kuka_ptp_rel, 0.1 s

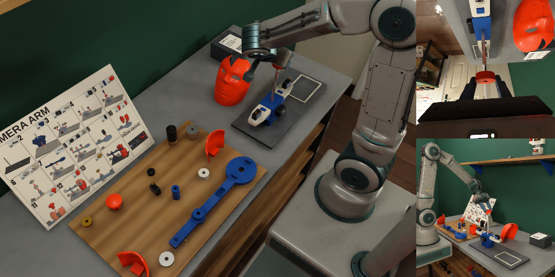R joints -1 4 -4 127 -54 60 -62, 413 -180 270, 0 -71 -71, 100 1 -1, 42. Torso joints 500. Base. Camera 50 613 946, 39 -49 -78, -78 -63 0

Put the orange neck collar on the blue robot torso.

PTP_REL {A1 0.05, A2 0.39, A3 -0.07, A4 0.37, A5 -0.37, A6 -0.53, A7 0.65}
GRIP(32.4)
